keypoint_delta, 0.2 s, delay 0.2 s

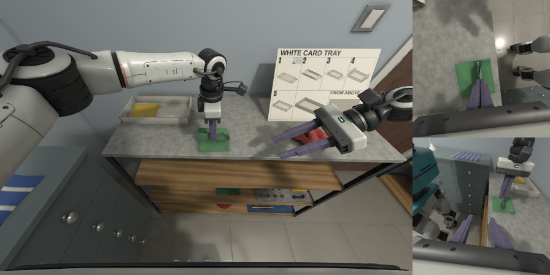R 228 344 264, -79 61 1, 2 1 100, 50. L 26 402 371, 5 100 1, -2 1 -100, 2. Base. Head 0 49. Camera 1354, 0 75 66, 100 0 0

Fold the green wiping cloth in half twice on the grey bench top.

R500500500 L500505490501501510500500501
